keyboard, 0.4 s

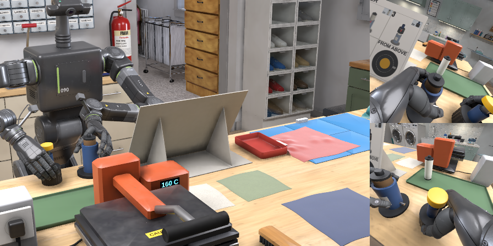R -446 650 1529, 41 87 29, 58 0 -81, 57, tips 16 11 125, 21 83 126, 4 84 125, -12 79 122, -27 79 109. L -330 613 1595, -34 53 -77, -90 7 44, 84, tips 15 2 124, 21 -96 125, 4 -98 125, -13 -100 122, -27 -94 107. Base. Camera 1539, 0 31 95, 100 0 0

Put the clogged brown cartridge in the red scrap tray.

R> x15 L> d2 r18 w1 i19 e9 l13 x1 middle 1 1 0 ring 0 1 0 little 0 -2 -1
